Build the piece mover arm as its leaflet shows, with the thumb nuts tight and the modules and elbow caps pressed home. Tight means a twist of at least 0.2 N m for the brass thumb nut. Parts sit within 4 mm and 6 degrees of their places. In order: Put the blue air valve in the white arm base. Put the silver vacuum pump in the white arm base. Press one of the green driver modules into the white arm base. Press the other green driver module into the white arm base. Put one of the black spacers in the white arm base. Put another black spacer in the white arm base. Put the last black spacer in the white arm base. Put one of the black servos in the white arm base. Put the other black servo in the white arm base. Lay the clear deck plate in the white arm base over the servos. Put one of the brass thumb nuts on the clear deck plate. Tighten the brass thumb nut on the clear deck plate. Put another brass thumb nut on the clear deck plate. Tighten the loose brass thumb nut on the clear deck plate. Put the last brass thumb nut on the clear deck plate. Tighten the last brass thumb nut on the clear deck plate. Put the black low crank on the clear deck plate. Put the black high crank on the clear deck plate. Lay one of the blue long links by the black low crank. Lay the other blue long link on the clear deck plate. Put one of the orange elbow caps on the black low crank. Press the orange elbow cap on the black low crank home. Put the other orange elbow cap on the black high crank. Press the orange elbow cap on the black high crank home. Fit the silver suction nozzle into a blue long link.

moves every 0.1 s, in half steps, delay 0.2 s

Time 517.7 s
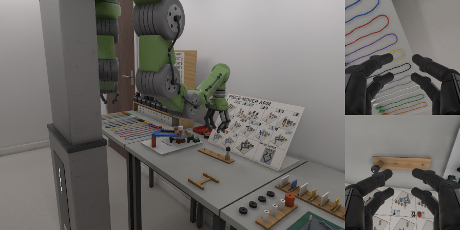C514 R557583511500600500431499573031t519476647i518524647m482523646r482477647e512542451 L408570595500600500402500479030t518523647i518477647m482477646r482523647e425535525

R531548479500508497500
R512542491500504497500
R500526497
hold
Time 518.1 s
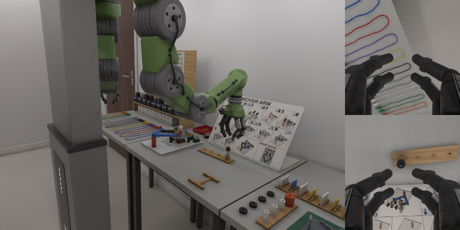C514 R571590503499600500441499581031t519476647i518523647m482523646r482477647e517544450 L408570595500600500402500479030t518523647i518477647m482477646r482523647e425535525

Re496494495
R500500497
hold
R498502499
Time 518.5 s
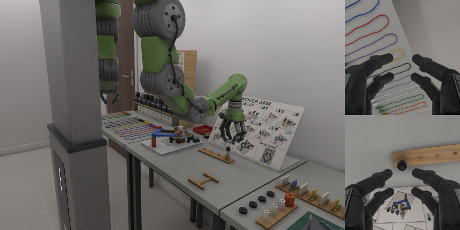C514 R571593503500600500441500581031t519476647i518523647m482523646r482477647e517545449 L408570595500600500402500479030t518523647i518477647m482477646r482523647e425535525

R497514498
R497530498
R497540498
R497538498
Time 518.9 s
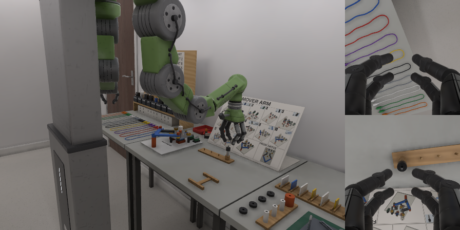C514 R570594502500600500441500581031t519476647i518523647m482523646r482477647e517546449 L408570595500600500402500479030t518523647i518477647m482477646r482523647e425535525

R500524497
R500508497
hold
hold
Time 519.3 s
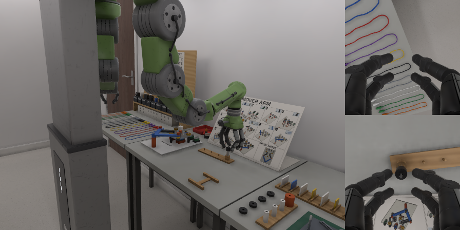C514 R570602502500600500441500581031t519476647i518523647m482523646r482477647e516548448 L408570595500600500402500479030t518523647i518477647m482477646r482523647e425535525

Rt500503500i500496500m500498500r500503500
Rt500505500i500494500m500496500r500506500
Rt500505500m500496500
Rt500505500i500494500m500496500r500506500
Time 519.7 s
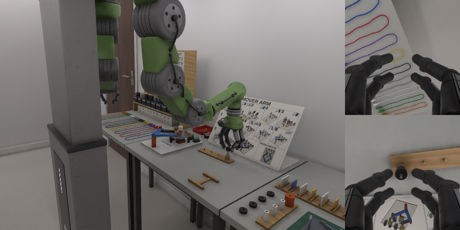C514 R570602502500600500441500581028t519478647i518522647m482522646r482478647e516548448 L408570595500600500402500479030t518523647i518477647m482477646r482523647e425535525

Rt500505500i500494500m500496500r500506500
Rt500505500i500494500m500496500r500506500
Rt500501500i500499500m500496501r500506500
Rt500500499i500499499m500496500r500506499
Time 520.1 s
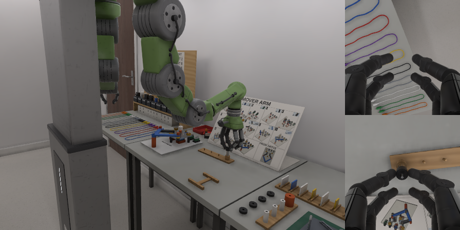C514 R570602502500600500441500581017t519483647i518516647m482518646r482485647e516548448 L408570595500600500402500479030t518523647i518477647m482477646r482523647e425535525

Rm500495500r500506500
Rm500494500r500505500
Rm500495500r500505500
Rm500495500
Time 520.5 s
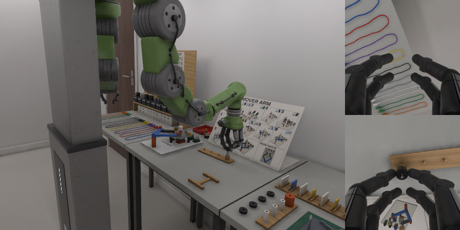C514 R570602502500600500441500581018t519483647i518516647m482513647r482492647e516548448 L408570595500600500402500479030t518523647i518477647m482477646r482523647e425535525

Rm500494500
Rt500503499i500495498m500496498r500504498
Rt500509497i500486495m500488494r500513494
Rt500515494i500478490m500480488r500521488
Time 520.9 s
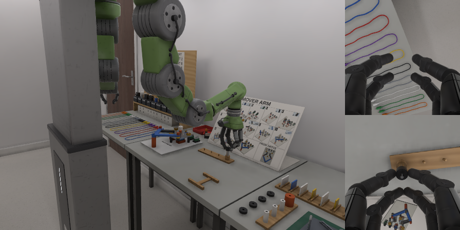C514 R570602502500600500441500581018t519483647i518516647m482508647r482494647e516548448 L408570595500600500402500479030t518523647i518477647m482477646r482523647e425535525

Rt500516493i500477489m500478488r500522487
Rt500516493r500522487
hold
hold
R500482497
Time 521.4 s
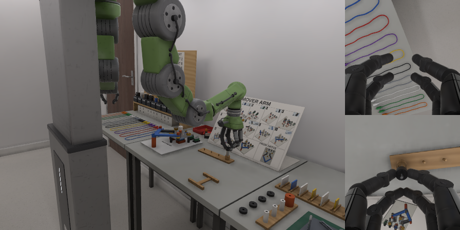C514 R570602502500600500441500581014t519484646i518514646m482507646r482496646e516548448 L408570595500600500402500479030t518523647i518477647m482477646r482523647e425535525

R498460499
R494436501500496500500
R483424502500488500500
R455428513500468500500
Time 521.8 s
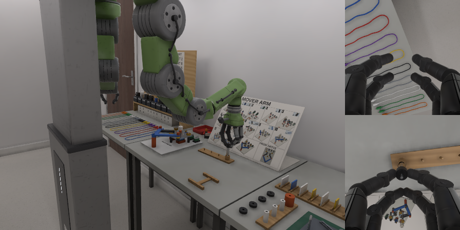C514 R570597503500600500441500581014t519484646i518514646m482507646r482496646e516547448 L408570595500600500402500479030t518523647i518477647m482477646r482523647e425535525

R422446523500448500500
R397464532499430502500
R386476534499422502500
R381484537499418502500
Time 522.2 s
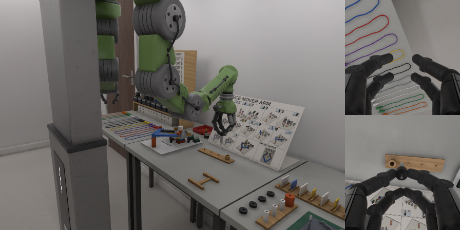C514 R559584506501600501422500563014t519484646i518514646m482507646r482496646e512543449 L408570595500600500402500479030t518523647i518477647m482477646r482523647e425535525

R381486537499418502500
R381484537499418502500
R382484536500418503500
R381484537500418503500
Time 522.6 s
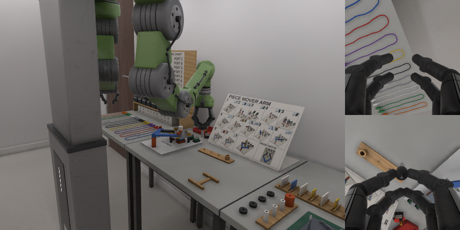C514 R535580514501600500401501510014t519484646i518514646m482507646r482496646e503541448 L408570595500600500402500479030t518523647i518477647m482477646r482523647e425535525

R381484537500418503500
R382484536500418500500
R382484536502420501500
R382482536502420501500
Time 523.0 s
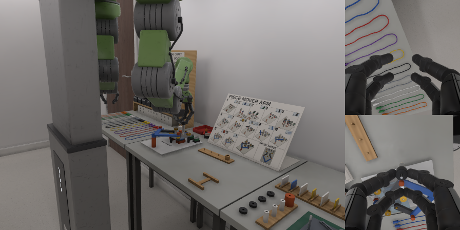C514 R510577522500600500412500453014t519484646i518514646m482507646r482496646e497538450 L408570595500600500402500479030t518523647i518477647m482477646r482523647e425535525

R385484535500420503500
R393488534500426503500
R407500530502436501500
R433518519502454501500
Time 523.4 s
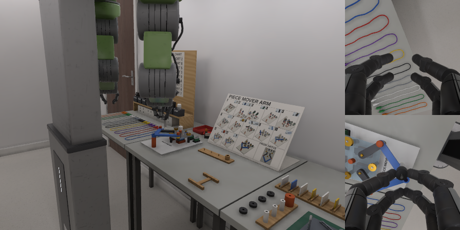C514 R487574530500600500451500413014t519484646i518514646m482507646r482496646e490533455 L408570595500600500402500479030t518523647i518477647m482477646r482523647e425535525

R460536510502472501500
R485542503502488501500
R496538499
R500524497
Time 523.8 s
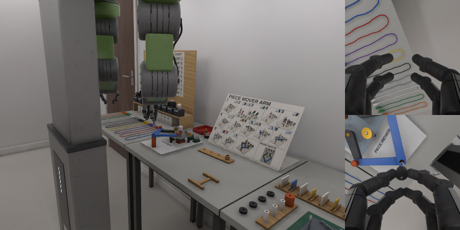C514 R474579534501600500478500402014t519484646i518514646m482507646r482496646e485533460 L408570596500600500402500479030t518523647i518477647m482477646r482523647e425535525

hold
hold
hold
R501504498
R501510498
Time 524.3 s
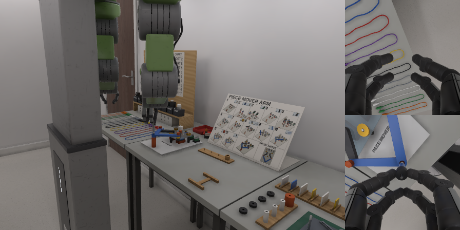C514 R474583534500600500479500402014t519484646i518514646m482507646r482496646e485536459 L408570595500600500402500479030t518523647i518477647m482477646r482523647e425535525

R501512498
R500510497
R500510497
R500510497
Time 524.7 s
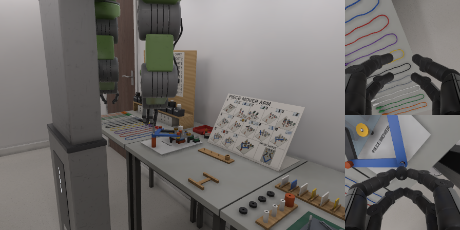C514 R474585534500600500479500402014t519484646i518514646m482507646r482496646e485537459 L408570595500600500402500479030t518523647i518477647m482477646r482523647e425535525

R500512497
R500512497
R500514497
R498516496
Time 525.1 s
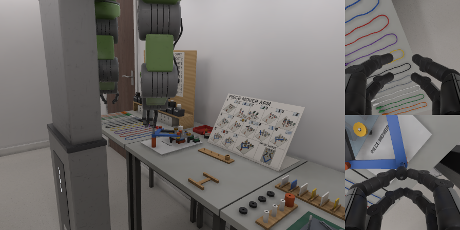C514 R474587534500600500478500402014t519484646i518514646m482507646r482496646e485538459 L408570595500600500402500479030t518523647i518477647m482477646r482523647e425535525

R498518496t500516493i500479491
R500518497
R500522497
R500524497
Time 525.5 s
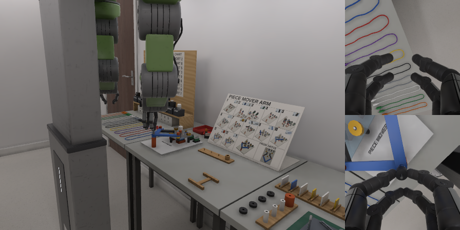C514 R474591534500600500479500402014t519484646i518514646m482507646r482496646e485539458 L408570595500600500402500479030t518523647i518477647m482477646r482523647e425535525

R500516497
hold
hold
Rt500512495i500483493m500484492r500517491
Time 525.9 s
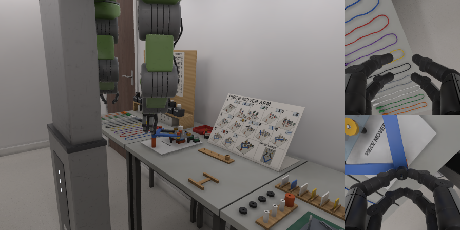C514 R474595534500600500479500402014t519484646i518514646m482507646r482496646e485541458 L408570595500600500402500479030t518523647i518477647m482477646r482523647e425535525

Rt500504498i500494498m500494497r500506497
Rt500499500i500501500m500501500r500499500
Rt500499500i500501500m500501500r500499500
Rt500498500i500502500m500501500r500498500
Rt500498500i500502500m500502500r500498500
Rt500494500i500505500m500507500r500493500
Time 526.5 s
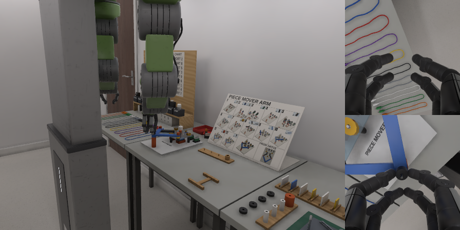C514 R474595534500600500479500402018t519483646i518516647m482509646r482494646e485541458 L408570595500600500402500479030t518523647i518477647m482477646r482523647e425535525

Rt500493500i500506500m500512500r500486500
Rt500496500i500504500m500511500r500486500
Rt500500501
Rt500502500
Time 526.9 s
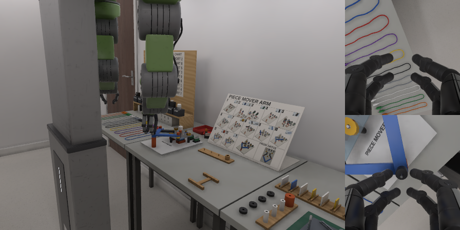C514 R474595534500600500479500402029t519476646i518521647m482516646r482486646e485541458 L408570595500600500402500479030t518523647i518477647m482477646r482523647e425535525

Rt500502500
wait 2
R500480497
R502458497t500499500i500501500m500501500r500498500
R513436493500504500500
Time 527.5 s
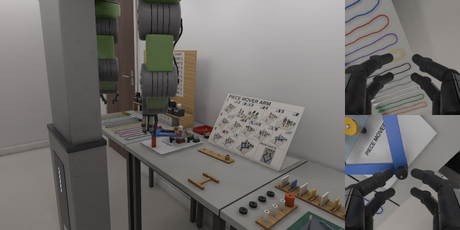C514 R474595534500600500479500402028t519478646i518522647m482521646r482479646e485541458 L408570595500600500402500479030t518523647i518477647m482477646r482523647e425535525

R531428483500510500500m500501500
R565442467500522500500
R598464454500532500500
R615484445497536500500
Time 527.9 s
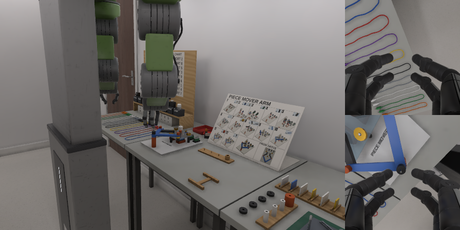C514 R477584533500600501476501403030t519477647i518523647m482522646r482477646e486537457 L408570596500600500402500479030t518523647i518477647m482477646r482523647e425535525

R619492443497538500500
R619494443498540499500
R621494444498540499500
R619494443498540499500
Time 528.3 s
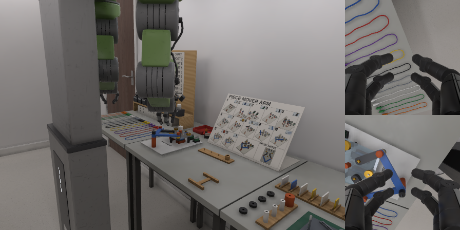C514 R498579523499600501453500412030t519477647i518523647m482523646r482477646e493537448 L408570595500600500402500479030t518523647i518477647m482477646r482523647e425535525

R619494443498540499500
R620496441497540498500
R622496442497538498500
R622494442498538499500
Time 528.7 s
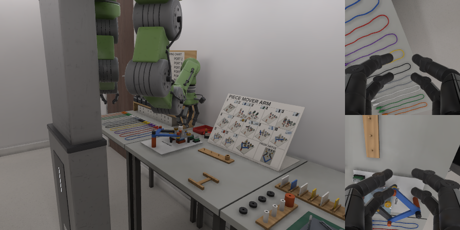C514 R523578512499600501430500428030t519477647i518523647m482523646r482477646e498537442 L408570595500600500402500479030t518523647i518477647m482477646r482523647e425535525

R620494441500540497500
R619494437500540497500
R615494432498540499500
R608492421498542499500
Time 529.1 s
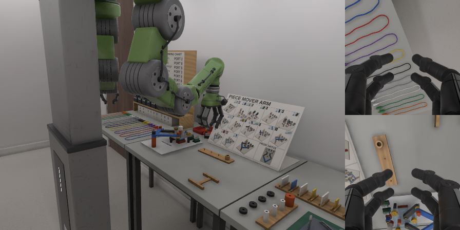C514 R548577501499600501413500450030t519477647i518523647m482523646r482477646e504536441 L408570595500600500402500479030t518523647i518477647m482477646r482523647e425535525

R599494410500542497500
R584494396500542497500
R572494386498542499500
R558494381498540499500
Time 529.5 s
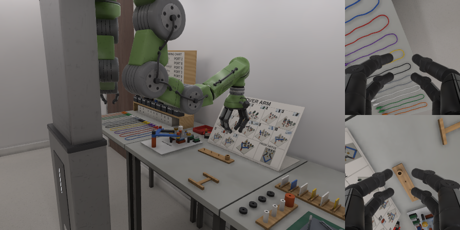C514 R570576486499600501403499477030t519477647i518523647m482523646r482477646e512535440 L408570596500600500402500479030t518523647i518477647m482477646r482523647e425535525

R550494375498540499500
R540494372498540499500
R531494370498540499500
R521494370497540500500
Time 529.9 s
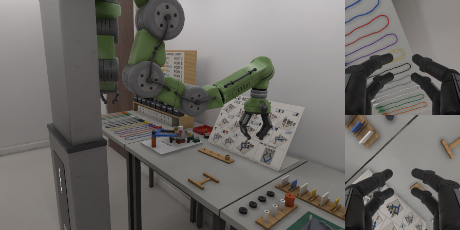C514 R583574462499600501400499506030t519477647i518523647m482523646r482477646e515535433 L408570595500600500402500479030t518523647i518477647m482477646r482523647e425535525

R514494367497540500500
R505494365497540500500
R496494366498540499500
R486494366498540499500
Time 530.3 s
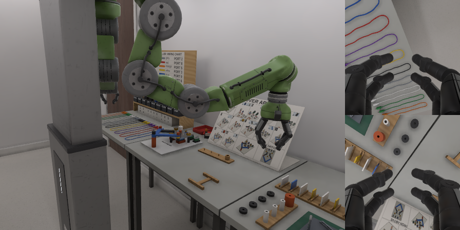C514 R588573436499600501406499533030t519477647i518523647m482523646r482477646e515534426 L408570595500600500402500479030t518523647i518477647m482477646r482523647e425535525

R478494367497540500500
R468494370497538500500
R460494374499538502500
R457494382499538502500
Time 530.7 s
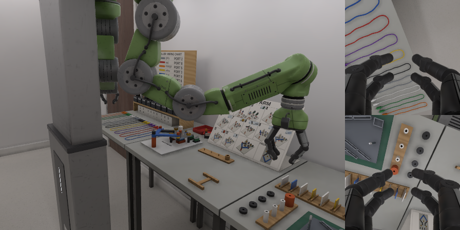C514 R586572409500600501419500558030t519477647i518523647m482523646r482477646e514534420 L408570595500600500402500479030t518523647i518477647m482477646r482523647e425535525

R457494392497534500500
R464496415497526500500
R475498441499518502500
R487500470499510502500
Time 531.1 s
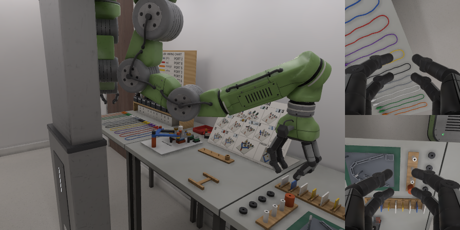C514 R578571385500600501437499577030t519477647i518523647m482523646r482477646e511533414 L408570595500600500402500479030t518523647i518477647m482477646r482523647e425535525

hold
hold
hold
hold
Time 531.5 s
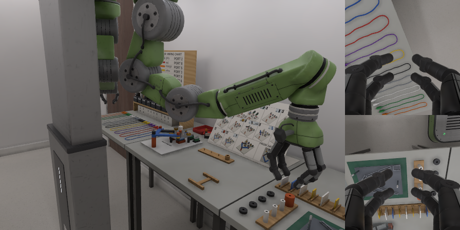C514 R575571377500600501443499582030t519477647i518523647m482523646r482477646e511533412 L408570595500600500402500479030t518523647i518477647m482477646r482523647e425535525

hold
hold
Re489476504
Re489476504
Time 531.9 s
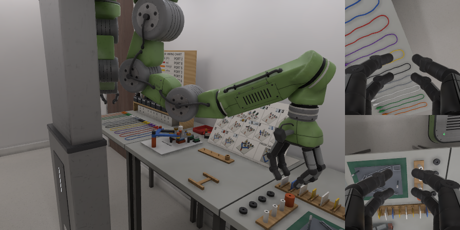C514 R575571378500600500443500582030t519477647i518523647m482523646r482477646e511533412 L408570595500600500402500479030t518523647i518477647m482477646r482523647e425535525

Re489476504
Re489476504
hold
hold
